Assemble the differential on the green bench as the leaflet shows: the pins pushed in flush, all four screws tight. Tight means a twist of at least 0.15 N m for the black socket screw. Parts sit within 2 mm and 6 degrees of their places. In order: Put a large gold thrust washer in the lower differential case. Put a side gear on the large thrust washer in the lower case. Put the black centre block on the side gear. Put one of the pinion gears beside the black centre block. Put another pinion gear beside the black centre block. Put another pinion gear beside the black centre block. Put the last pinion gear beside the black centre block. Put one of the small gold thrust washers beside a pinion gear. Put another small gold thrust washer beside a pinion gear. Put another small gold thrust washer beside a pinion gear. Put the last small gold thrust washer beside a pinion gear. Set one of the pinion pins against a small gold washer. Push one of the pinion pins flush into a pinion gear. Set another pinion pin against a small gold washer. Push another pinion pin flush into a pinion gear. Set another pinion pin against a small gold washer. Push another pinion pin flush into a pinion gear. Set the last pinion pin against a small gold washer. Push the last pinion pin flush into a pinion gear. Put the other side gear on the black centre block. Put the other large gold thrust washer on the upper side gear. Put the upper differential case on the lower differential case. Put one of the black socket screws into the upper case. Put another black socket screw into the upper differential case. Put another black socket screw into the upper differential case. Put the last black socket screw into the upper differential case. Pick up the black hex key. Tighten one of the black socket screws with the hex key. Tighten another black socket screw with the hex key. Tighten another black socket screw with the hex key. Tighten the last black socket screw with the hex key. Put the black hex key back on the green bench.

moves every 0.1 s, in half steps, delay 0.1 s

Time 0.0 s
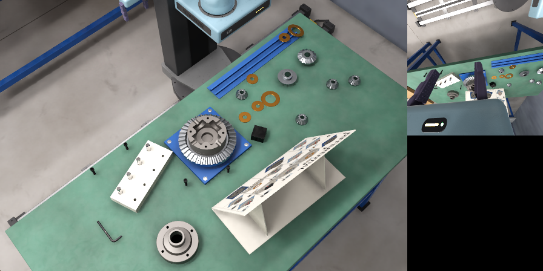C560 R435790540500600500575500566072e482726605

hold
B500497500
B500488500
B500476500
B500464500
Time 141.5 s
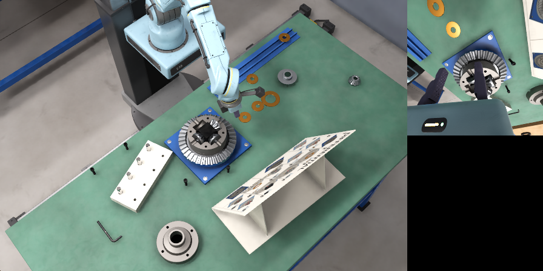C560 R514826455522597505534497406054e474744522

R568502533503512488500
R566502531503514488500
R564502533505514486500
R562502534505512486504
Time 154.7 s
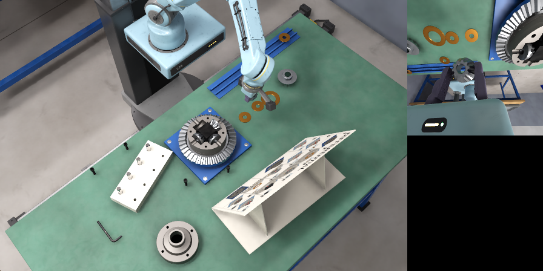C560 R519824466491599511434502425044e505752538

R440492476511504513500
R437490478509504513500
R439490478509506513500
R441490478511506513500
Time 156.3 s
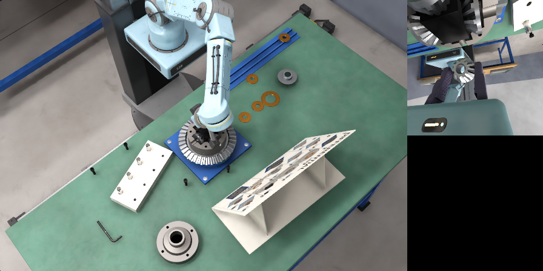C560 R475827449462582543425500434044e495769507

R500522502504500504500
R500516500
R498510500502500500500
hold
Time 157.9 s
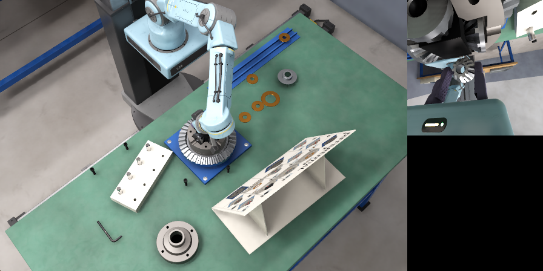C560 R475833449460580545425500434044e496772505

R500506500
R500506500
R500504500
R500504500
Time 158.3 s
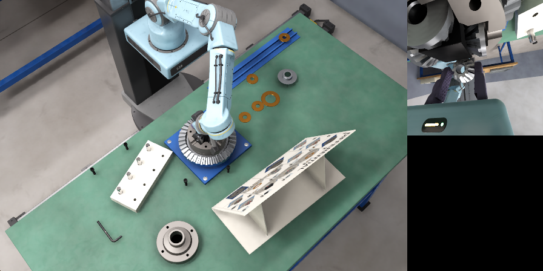C560 R475834449460580545425500434044e496773505

R500506502
R502506502
R502506500
R500506500
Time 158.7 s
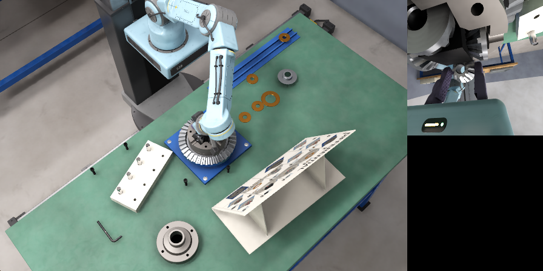C560 R475835449460580545425500434044e497773505

R500504502
R500504502
R500506500
R500506498
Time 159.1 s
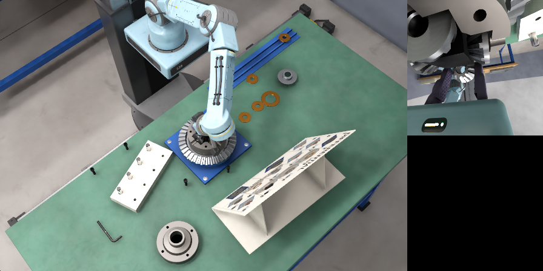C560 R475837449461580545425500434044e497774505

hold
hold
R500500500
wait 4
R500500500
hold
R500502500
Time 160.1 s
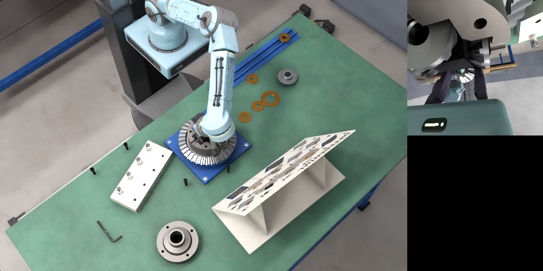C560 R475838449460580545425500434044e497774505

hold
hold
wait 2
R500500500500500500514
R500500500500500500507
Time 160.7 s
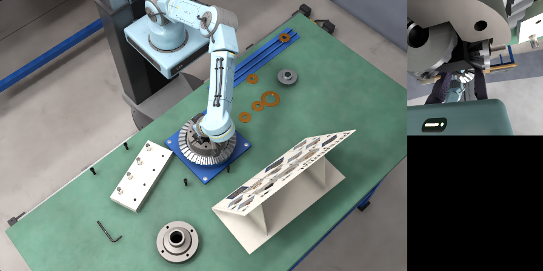C560 R475838449460580545425500434044e497775505

hold
R502500500
hold
hold
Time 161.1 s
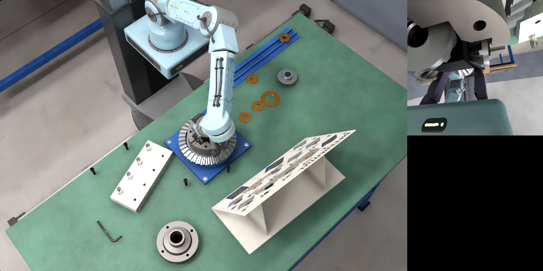C560 R475838449460580545425500434051e497775504

hold
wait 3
R500494500
R500484500
R500476498
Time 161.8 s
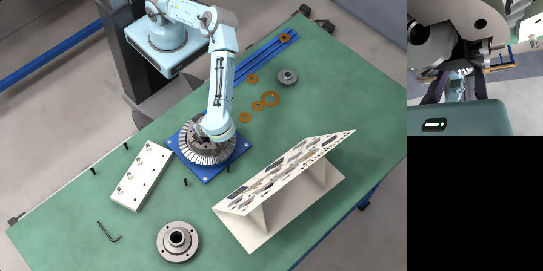C560 R476836449460580545425500434051e497774505

R502472496496498496500
R507478492489496489500
R509484491483496483504
R511490489481496481500
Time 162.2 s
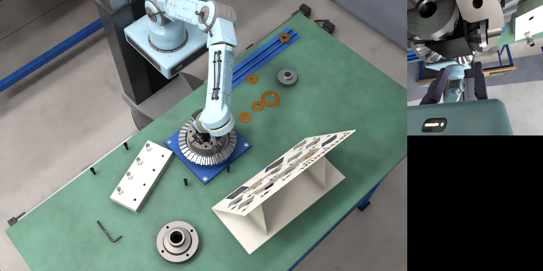C560 R477832447466586538426500432054e495769507

R513490487479494479500
R513490487479492479497
R513490487479494479500
R515490487479494479500
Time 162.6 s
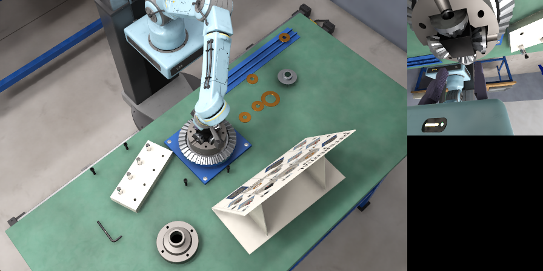C560 R479830445479595523430501429052e493762512

R515488487479494479500
R513488487479494479500
R511490485480494477500
R511490487481494479500
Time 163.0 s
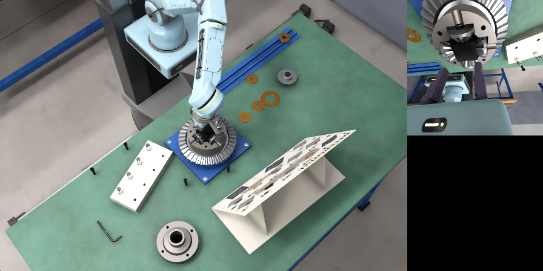C560 R482828442492599508433501426052e490757516

R511490489481494481505
R511490491483494483500
R509490493487496485500
R507492492491496489497
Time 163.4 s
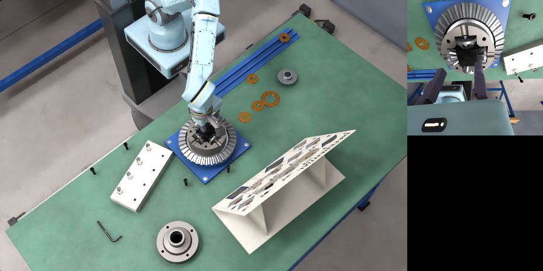C560 R484825439506600495436500423057e486751519

R504496494492498493500
R502498496496498496500
hold
hold
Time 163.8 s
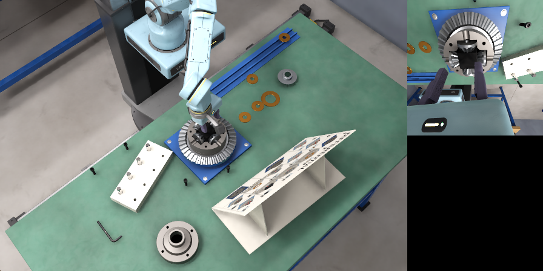C560 R485825438511599491438500422054e484749520

hold
R506500506498502498500
R511502513496502496500
R519502519496500494500
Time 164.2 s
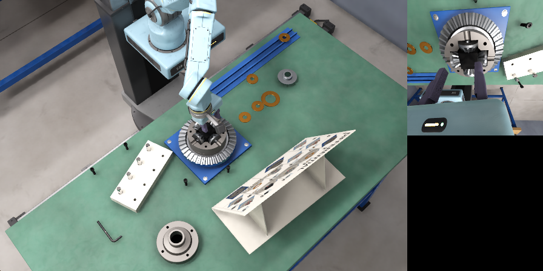C560 R486825440513599490437500422054e484748522

R524502524494500494500
R530502528493502491500
R534502534491502489500
R540502537489502487500
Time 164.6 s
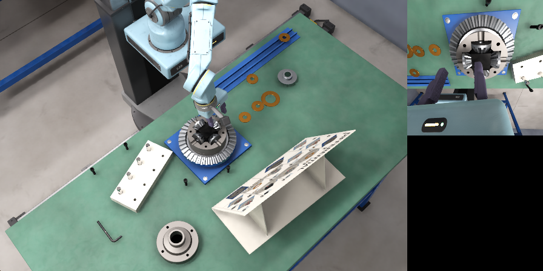C560 R492825445518597485436500423054e484745527

R545500541489502485500
R549504546489502485500
R549508548487502483500
R547512545483504481500
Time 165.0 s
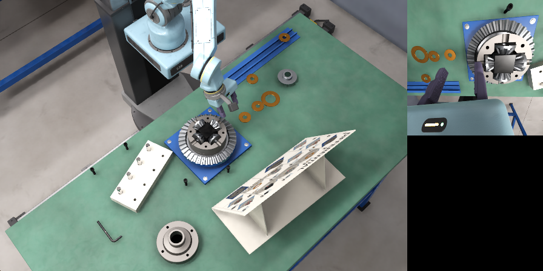C560 R504826456530592475435500424054e482738539

R543516541481506479500
R534518532483504481500e463482511
R523516520487504485500
R517514513489504487500
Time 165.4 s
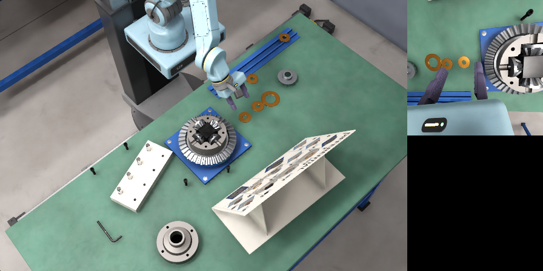C560 R511830462541583462432500427054e476734542

R517516515489504487500
R511514513491504489500
R509512513493504489500
R509512513491504489500
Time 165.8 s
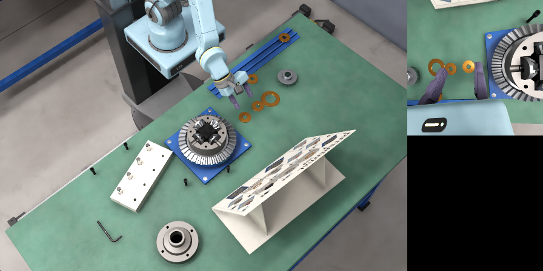C560 R514833465545578456430500428054e474734541

R509518513489504489500
R513528513485504485500
R511538509483504483500
R504548498483502485500
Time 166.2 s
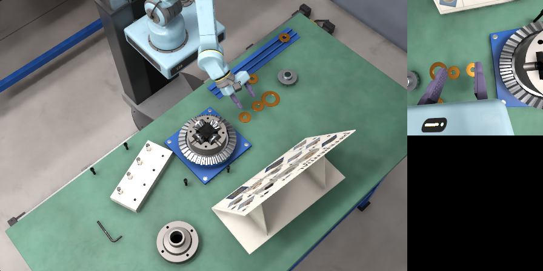C560 R516839468552567446428501431054e483738541

R499558492487502489500
R496558494492500493500
R496552500
R498542500
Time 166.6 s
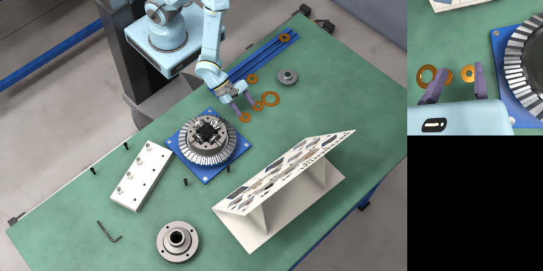C560 R516851467555560442427500431054e495748533

R500532500
R500524500
R502516500
hold
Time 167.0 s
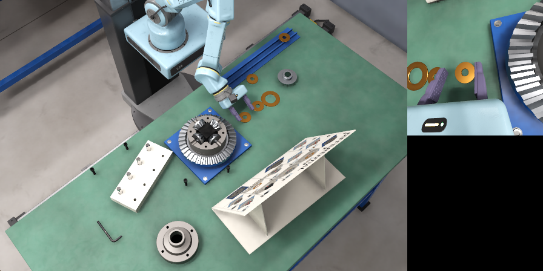C560 R516857467555560442427500431054e498752530

hold
R500500500
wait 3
R498502502
R498504502
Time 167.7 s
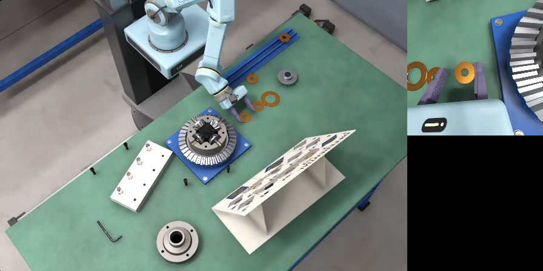C560 R516857467555560442427500431054e499753529

R498508502
R498508504
R498506504
R500506502
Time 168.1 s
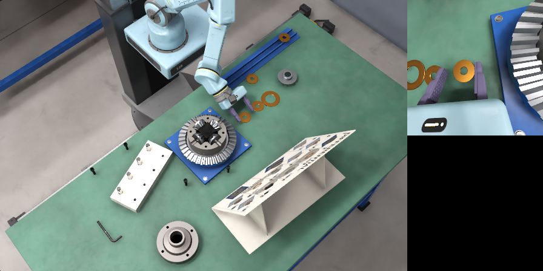C560 R516859468555560442427500431054e499753529

hold
R502504500
R500504500
hold
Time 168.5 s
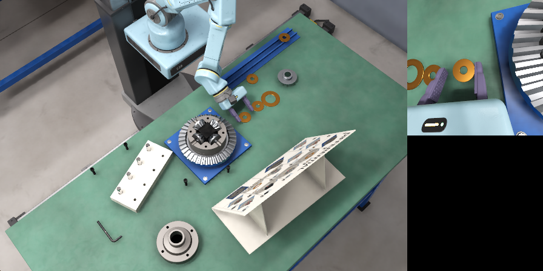C560 R516860468555560442427500431054e500755528

R500502498
R500504498
hold
R500502500
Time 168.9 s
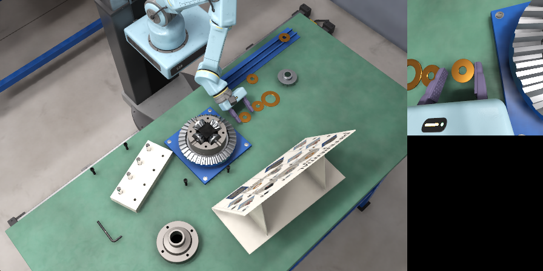C560 R516861468555560442427500431054e501755527

hold
R500502500
R500504500
hold
R500500500
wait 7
R500502500
hold
R500502500500500500496
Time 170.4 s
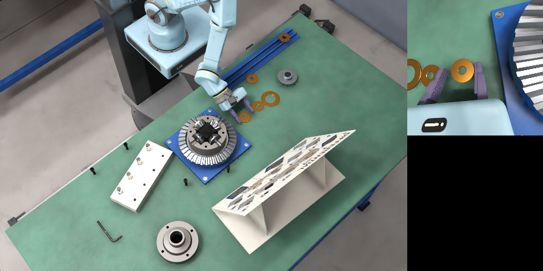C560 R516861468555560442427500431054e501755527

hold
hold
hold
R500502500500500500496
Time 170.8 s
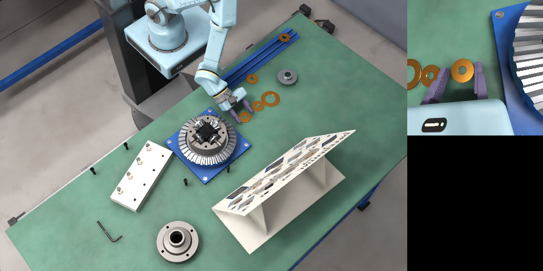C560 R516861468555560442427500431050e501756527

hold
R500502500502500502495
hold
R500502500500500500493
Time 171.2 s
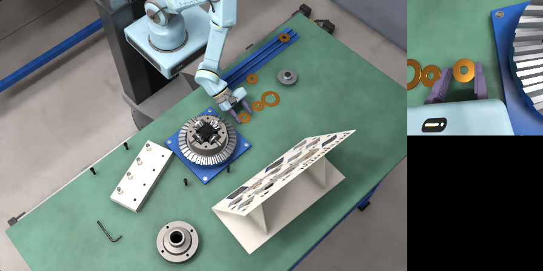C560 R516861468555560442427500431045e501755527

hold
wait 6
R500498500
R500494500
R500488498
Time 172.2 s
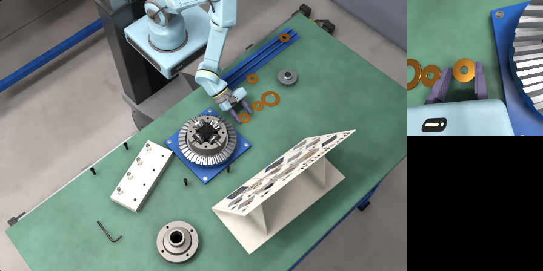C560 R516861468555560442427500431044e501755527

R500484498
R500482500
R500484502
R500486500
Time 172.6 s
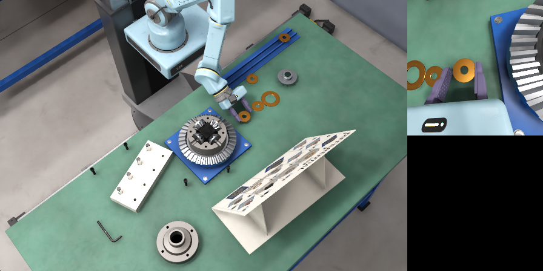C560 R516858467555560442427500431044e499753529

R500490498
hold
hold
hold
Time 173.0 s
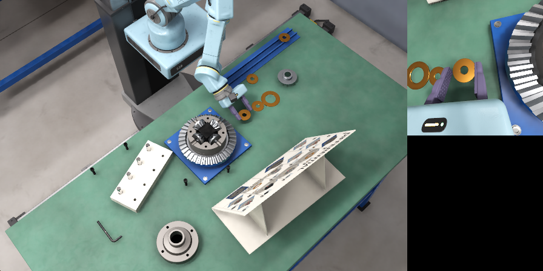C560 R516855467555560442427500431044e498751530

R500496502502500502500
R498490502504502504500
R496486502508502507500
R496482500509500509500
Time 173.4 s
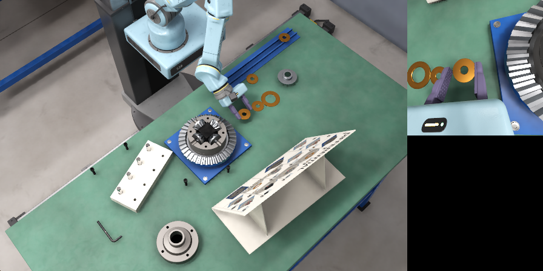C560 R515854468553562443427500432044e497750532

R494476500511500509500
R494472502513502511500
R492470503515502513500
R492468503517500515500
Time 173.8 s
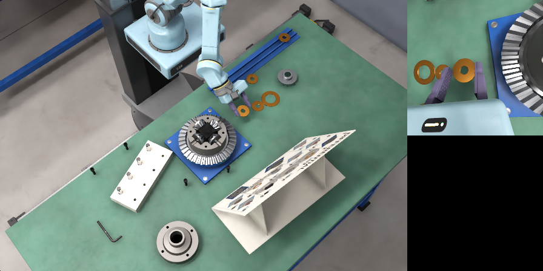C560 R514849468548571449427501432044e490743536

R492472501515500513500
R492478501511502511500e444478498
R496482504511502509500
R494478500509502509500
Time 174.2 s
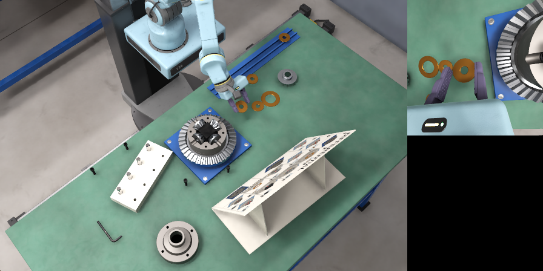C560 R512843469540581457426501433044e475736537

R498482498508500507500
R498488498506500504500
R498490500506500504500e500498506
R496492500506502504500e502498506
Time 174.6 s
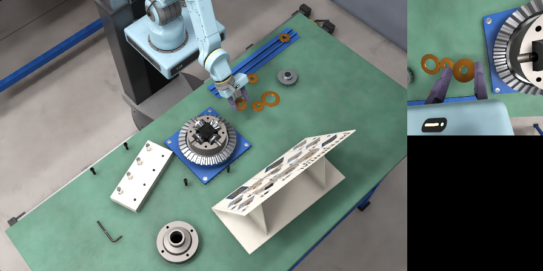C560 R512839468536585461426501433044e470735537

R494492498506502504500
R496490498506500504500
R496490500506500506500
R488486495509500511500
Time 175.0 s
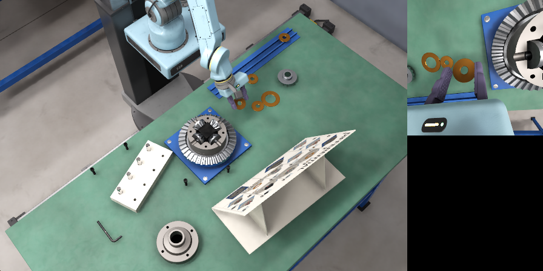C560 R510837468532588464425501433044e474735540

R482480493517502515500
R473478488519502517500
R467482488519500519500
R463484483521500519500
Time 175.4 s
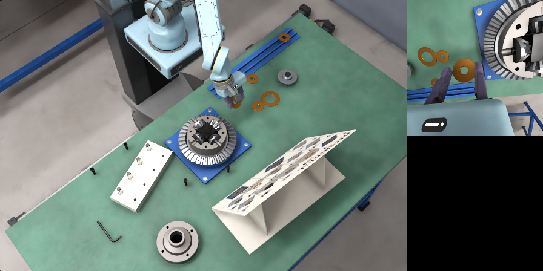C560 R505833466521595476425500434044e480736542

R461486481521500517500
R459490479519500517500
R458490477519500517500
R457490477519502517500
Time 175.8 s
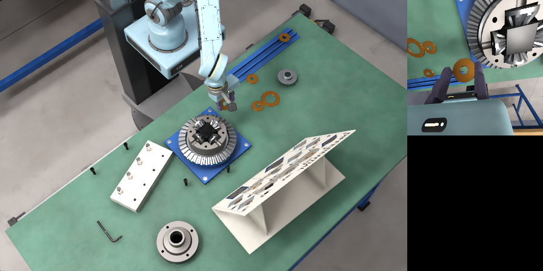C560 R496830461508599491425500434044e483740537

R457488479521502517500
R459486481521500517500
R459484481519500519500
R461484481519500519500
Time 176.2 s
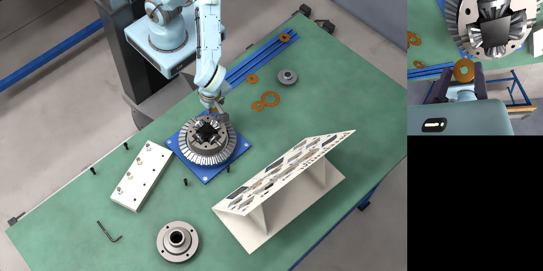C560 R487827457494600506425500434044e485744529

R463484483521500517500
R461486481521500517500
R461486479519500517500
R465498480519500517500
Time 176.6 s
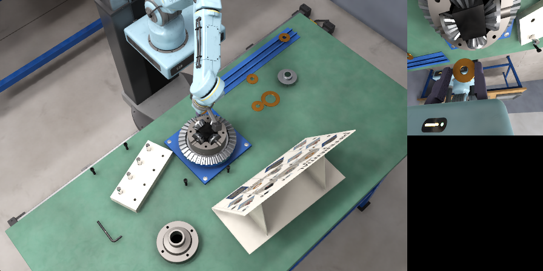C560 R478823453481596522425500434044e486751520

R473514484517500515500
R483526491513500513500
R494532496509500509500
R500532498506500504500
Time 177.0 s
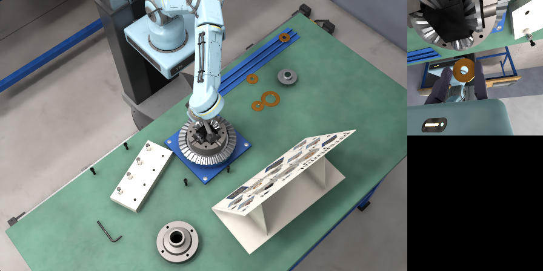C560 R474828451472591532425500434044e488758512

R500528498504500504500
R500520500
R502514500502498502500
hold
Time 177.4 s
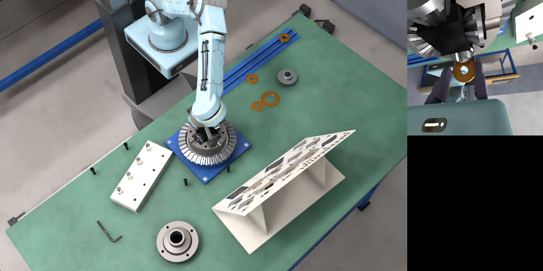C560 R474833450470589533425500434044e489761511

R500502500
hold
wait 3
R500500498
hold
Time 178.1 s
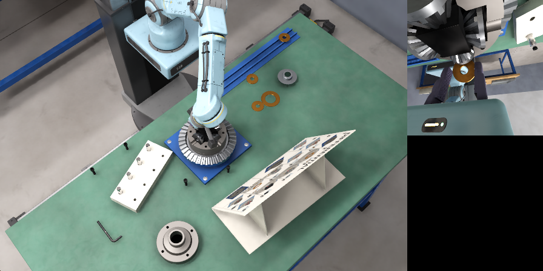C560 R474833450470589533425500434044e489761510

R500502498
R502504496
R502504496
R502504498
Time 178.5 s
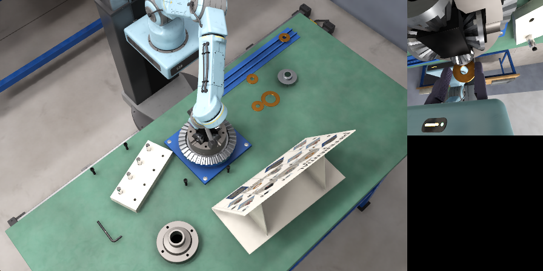C560 R474834450470589534425500434044e489762510

R502504496
hold
R502504498502502500500
R502504500502502502500
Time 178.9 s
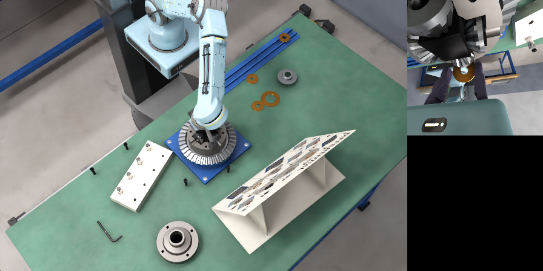C560 R475834449470589534425500434044e490763509

R500504498502500502500
R500504500502500502500
R500504500504500502500
R502504500
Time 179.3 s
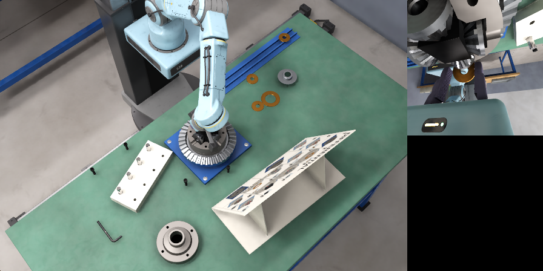C560 R475835449468588536425500434044e490765508

R500504500502500502500
R500506500502500502500
R500506500504500502500
R498506502504500502500
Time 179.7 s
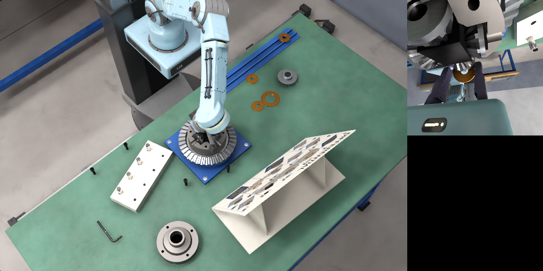C560 R475836449467587538425500434044e491766507

R498504502502500504500
R500504502504500504500
R500504500
R498504500504500502500
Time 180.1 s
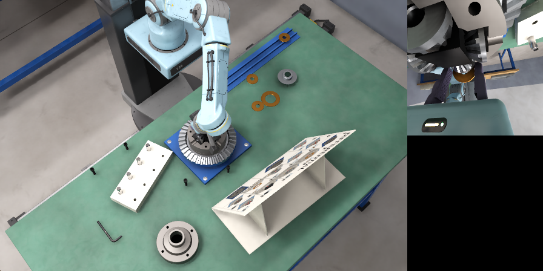C560 R475837449465585540425500434044e491768506

R500504500504500504500
R500506500504500504500
R500506500
R500504500502500502500
